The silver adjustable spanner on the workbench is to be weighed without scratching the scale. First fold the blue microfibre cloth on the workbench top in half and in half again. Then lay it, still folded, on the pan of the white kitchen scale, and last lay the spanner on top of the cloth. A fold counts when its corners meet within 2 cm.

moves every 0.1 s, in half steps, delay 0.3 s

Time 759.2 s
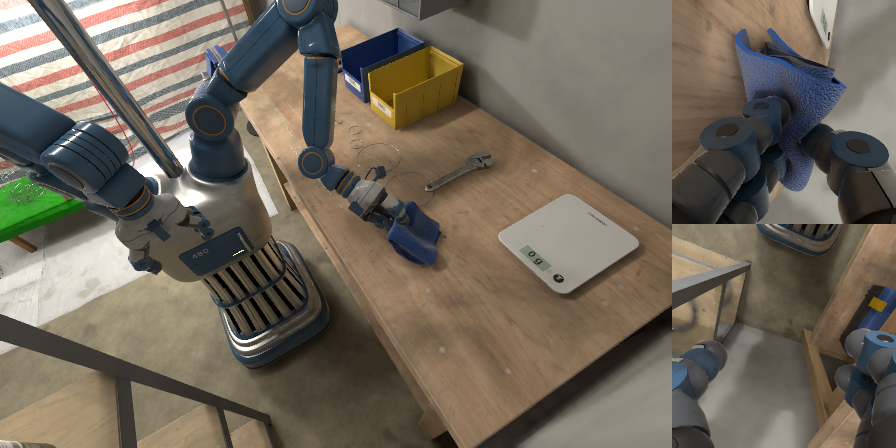C553 R409613330500600500570500571079t500449616i515551617m485550618e343528356 L514641356572549452540413472000t500517618i518495618m487493619e472553432

L512470490527520514500
L509476491526520511500
L507482495525518509500
L509484496523520508500
L509484496523522508500e506506501
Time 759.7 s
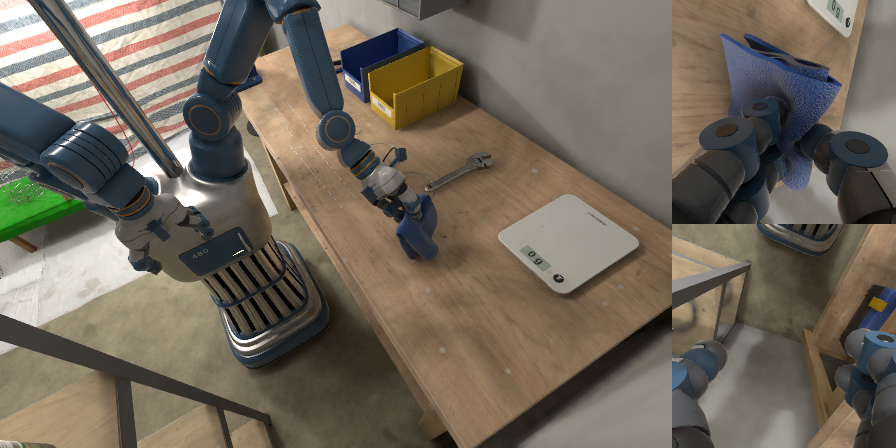C553 R409613330500600500570500571079t500449616i515551617m485550618e343528356 L518631353557571458548430447000t500516618i518494619m486493619e460541426

L507486495524522506500e518514509
L506488497526524507500e521516507
L505488496526526507500
L505490496524528506500
L505492496522530505500
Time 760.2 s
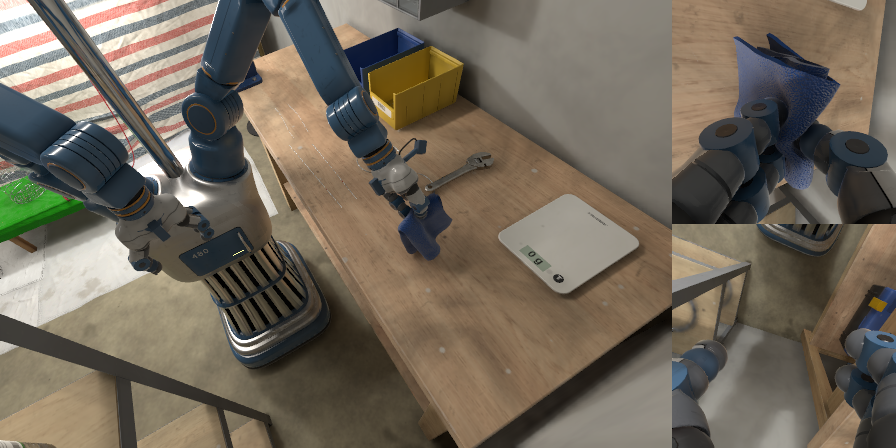C553 R409613330500600500570500571079t500449616i515551617m485550618e343528356 L521627351544583466540448425000t500516617i517493619m485493619e462542426

L506490497520530504500
L506492497520530504500
L505494496519532503500
L506494497515532501500
L505496498515532501500
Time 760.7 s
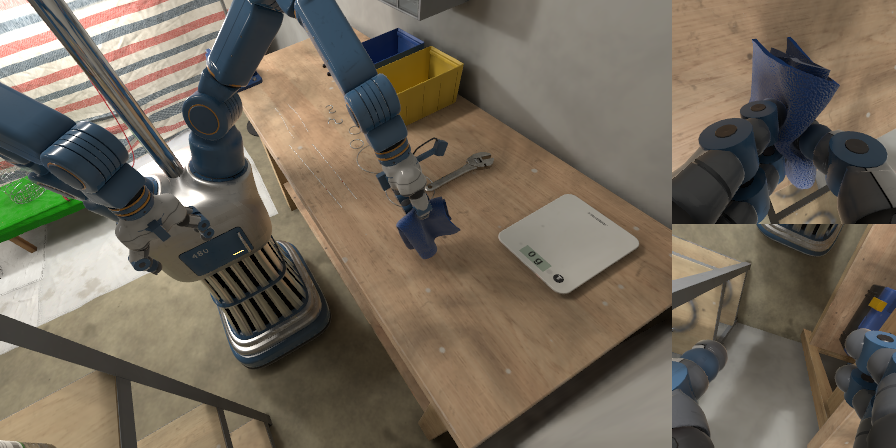C553 R409613330500600500570500571079t500449616i515551617m485550618e343528356 L523624350532591474519467407000t500515617i516493619m483493619e467547425

L505498498513534500500
L505498496512534499500
L505500498512534499500
L504500497512534499500
L504500497512534499500m503512493
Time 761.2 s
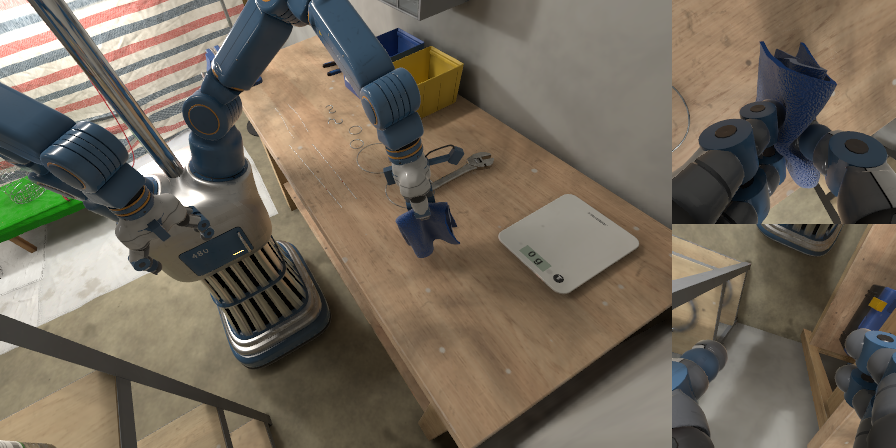C553 R409613330500600500570500571079t500449616i515551617m485550618e343528356 L524623349524595479489481402000t500515617i516492619m482493619e472552423

L504498497512534499500
L504498497512534499500
L504500497512534499500
L504500497512534499500i500514492
L504498497512534499500
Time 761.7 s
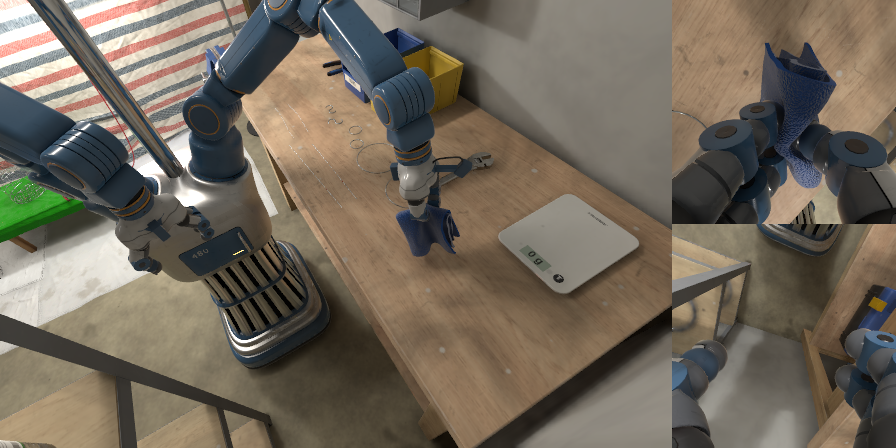C553 R409613330500600500570500571079t500449616i515551617m485550618e343528356 L525623348518597483458492410000t500515617i515492620m481494618e475556421

L504498497510534498500
L504500497511536497500
L504500497511536497500
L504500497509534496500
L504498497507534495500
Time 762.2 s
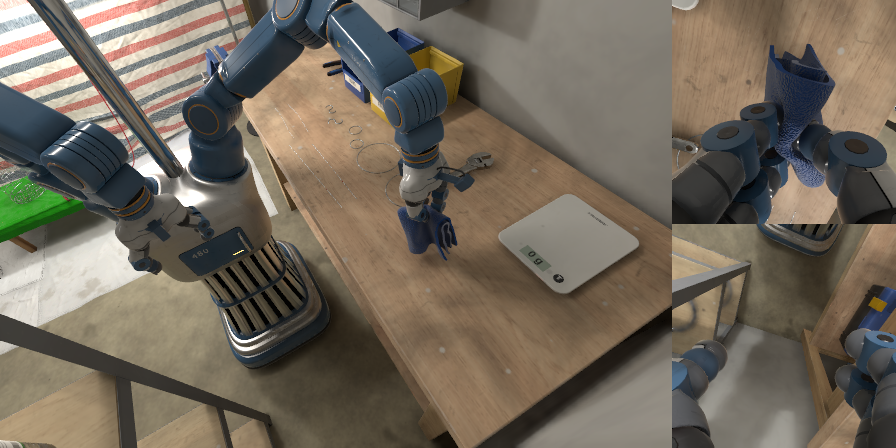C553 R409613330500600500570500571079t500449616i515551617m485550618e343528356 L527623348514598488431502428000t500515617i514491620m481495618e477560418

L503498499507534495500
L503500499507534495500
L502500496505536494500
L502500496505536494500
L503498499505536494500
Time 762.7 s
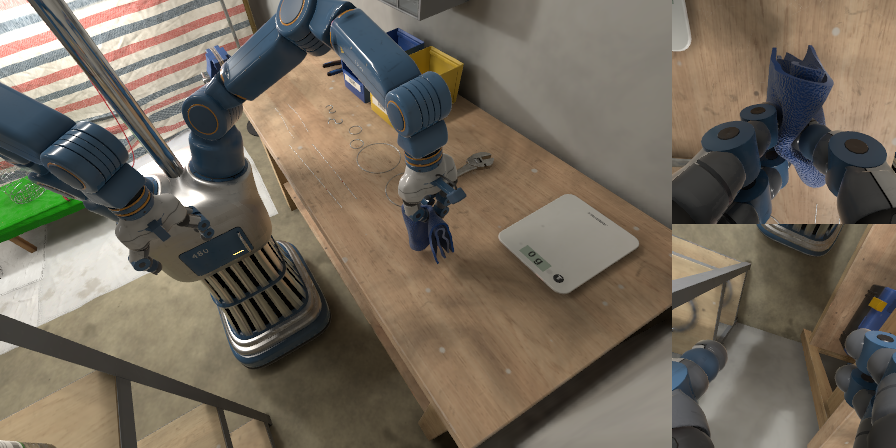C553 R409613330500600500570500571079t500449616i515551617m485550618e343528356 L528623347516598491412510454000t500515617i514491620m480495618e479562417

L503498499504534493500
L503500499505534491500
L503500499505536491500
L503498499504536493500
L503498499504534493500
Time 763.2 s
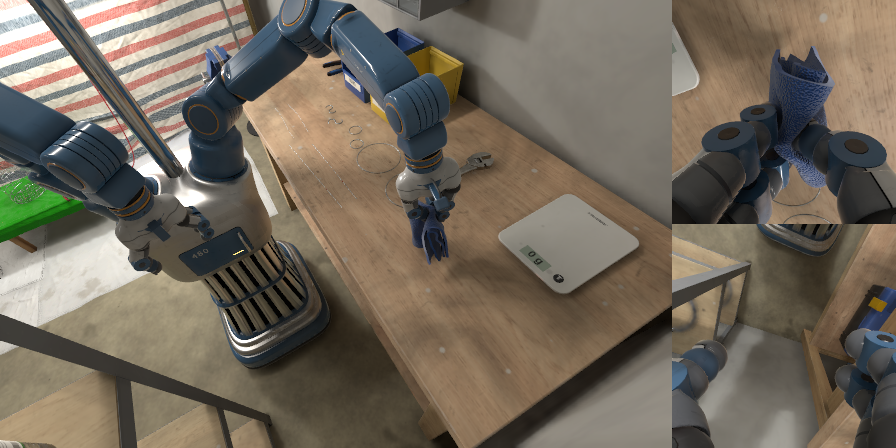C553 R409613330500600500570500571079t500449616i515551617m485550618e343528356 L528623346519598490402517486000t500515617i513491620m479496617e479563418

L503500499505534491500
L501500498506536492500
L501498498505536494500
L503500499504534493500
L503500499504534493500
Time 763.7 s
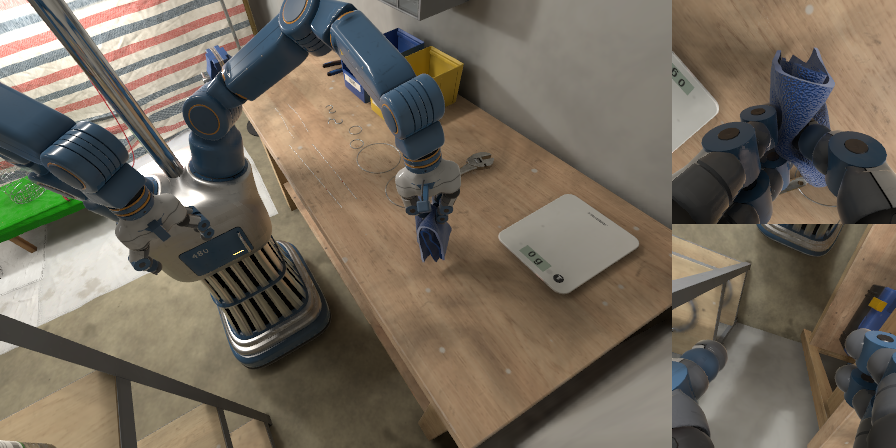C553 R409613330500600500570500571079t500449616i515551617m485550618e343528356 L529623346523597488405525520000t500515617i513491620m479497617e479563420

L503498499504530493500
L503498499503524495500
L500498500502516496500
L500500500501508498500
hold
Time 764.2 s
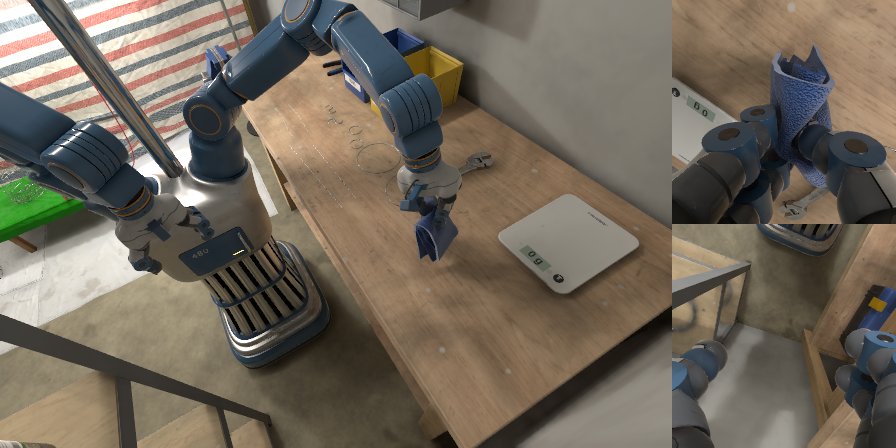C553 R409613330500600500570500571079t500449616i515551617m485550618e343528356 L530623345524596484418529549000t500515617i513490620m479497617e480564422

hold
hold
hold
hold
L503500499497500494500
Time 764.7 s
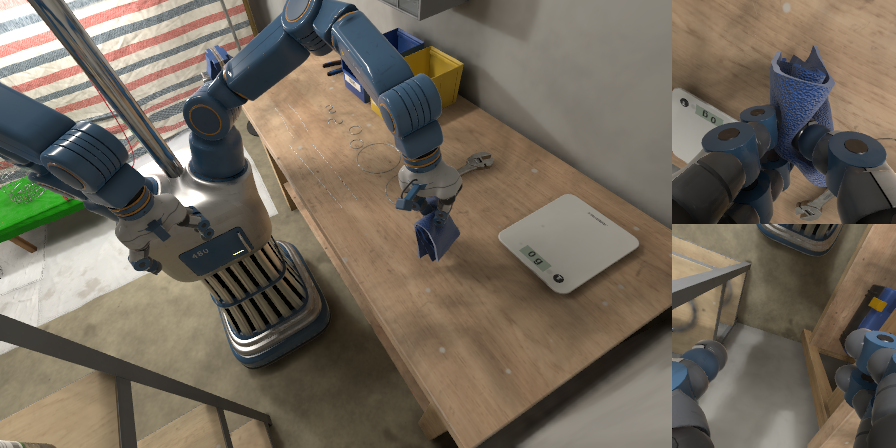C553 R409613330500600500570500571079t500449616i515551617m485550618e343528356 L530623345524596484421530553000t500515617i512490620m479497617e480564422

L505502498491500486500
L506504497488500480500
L508506493485500476500
L511508492483500473500
L511510492481500472500
L512508495479500471500
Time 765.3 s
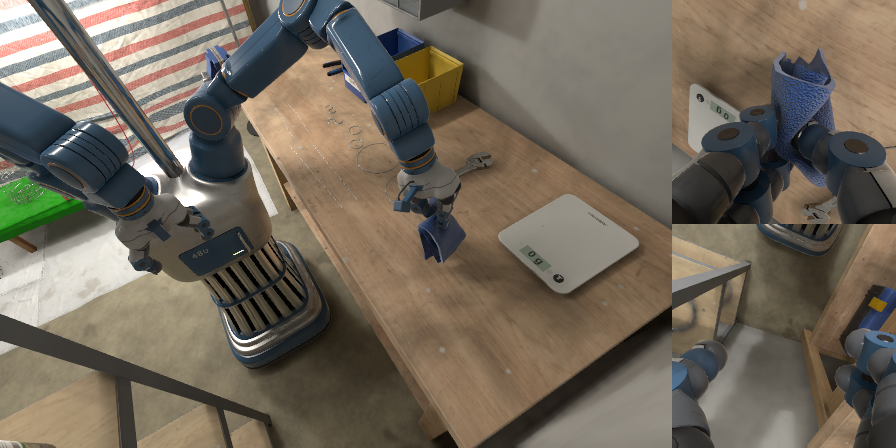C553 R409613330500600500570500571079t500449616i515551617m485550618e343528356 L532624344537590476425544550000t500514617i513490620m479497617e478560425

L512508495480500469500
L510510494482502470500e498498508
L508512493481502472500
L504516497483500473500
L494520503484500475500
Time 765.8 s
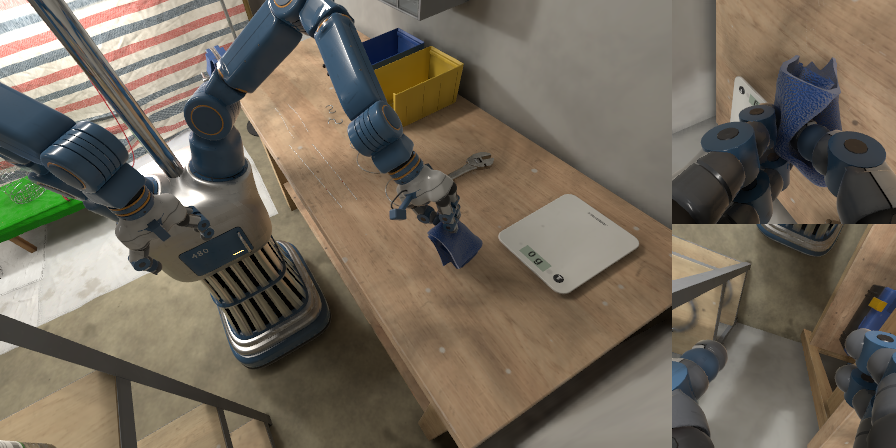C553 R409613330500600500570500571079t500449616i515551617m485550618e343528356 L535627342559571461442571540000t500514616i513490621m479496617e476557428

L477528513488500485500
L464536526495500493500
L457538530
L457538530500500500500
L458534528e505514521
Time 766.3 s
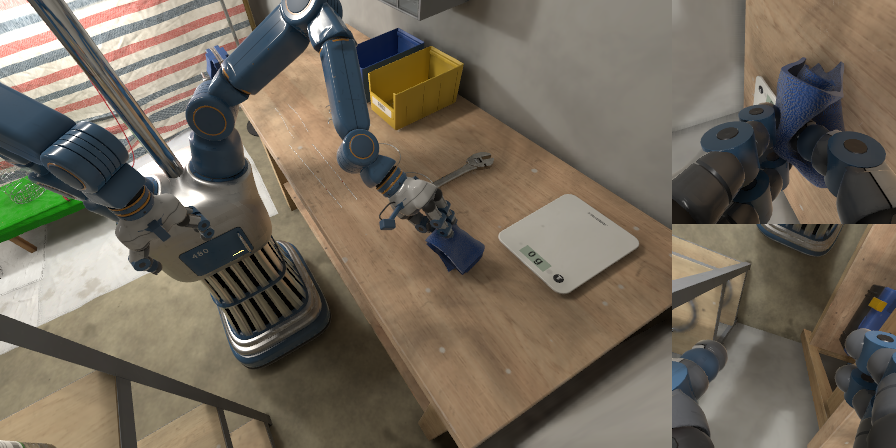C553 R409613330500600500570500571079t500449616i515551617m485550618e343528356 L531634345570555454455584530000t500514616i513489621m479496617e479563434

L459530526501500503500e504512518
L461528527503500504500e501508514
L464526526504500505500e501504512
L468522522
L474516516501500503500
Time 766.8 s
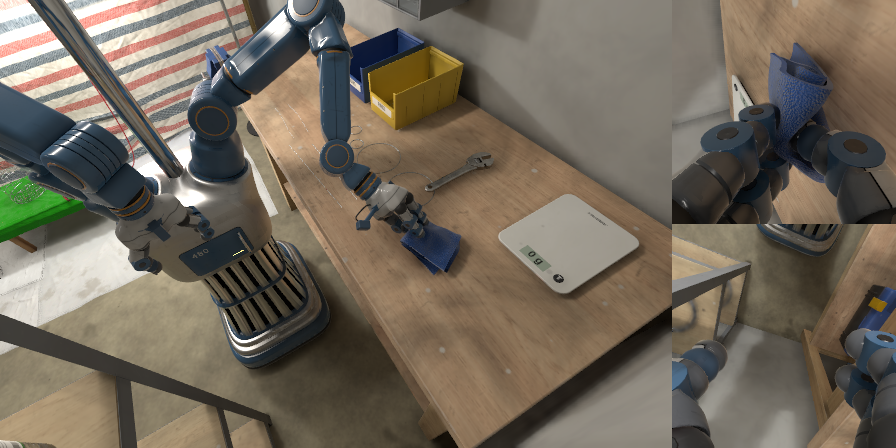C553 R409613330500600500570500571079t500449616i515551617m485550618e343528356 L519644352569556454453583531000t500514616i513489621m479496617e480566439

L485510510
L495504504502500501500
hold
L500498500
hold
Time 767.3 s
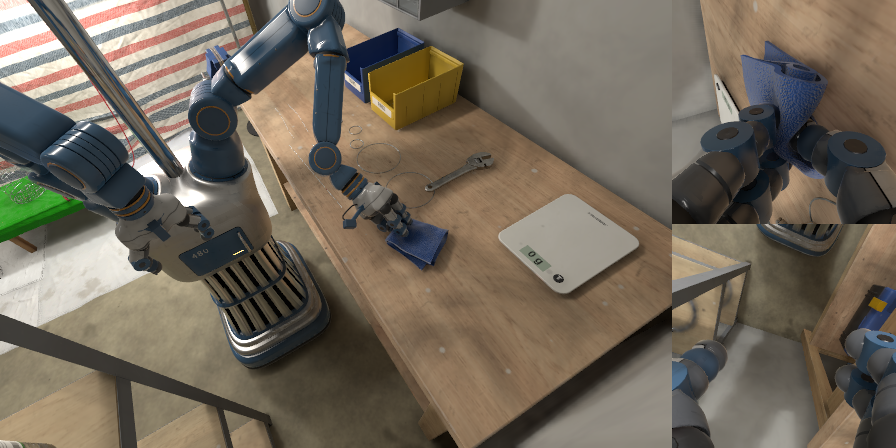C553 R409613330500600500570500571079t500449616i515551617m485550618e343528356 L514648356568558455452581532000t500514616i513489621m479496617e480567440

hold
L499504502503500504500
L496508503506500510500
L496508503508500511500
L495508502508500511500
L496508503508500511500
